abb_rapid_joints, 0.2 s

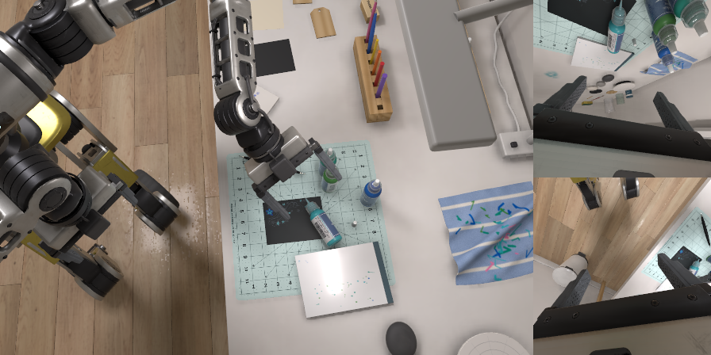R joints 116 11 -87 98 -64 94 -91, 340 25 283, 0 0 -100, 0 100 0, 110. L joints 110 67 -118 115 49 -52 41, 539 305 167, 72 3 -69, 27 90 33, 110. Torso joints 330. Camera 680 70 990, -25 24 -94, 77 64 -4
T_ROB_R: MoveAbsJ [115.9,11.4,-87.0,98.4,-63.7,93.9,-91.4], vmax, fine, tool0;
T_ROB_R: g_MoveTo 110.0;
T_ROB_L: MoveAbsJ [109.7,66.7,-117.9,115.2,49.4,-52.3,41.3], vmax, fine, tool0;
T_ROB_L: g_MoveTo 110.0;
Set_torso [329.7];

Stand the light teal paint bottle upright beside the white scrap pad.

T_ROB_L: MoveAbsJ [109.9,65.4,-118.0,113.4,53.1,-53.0,38.9], vmax, fine, tool0;
T_ROB_L: g_MoveTo 70.0;
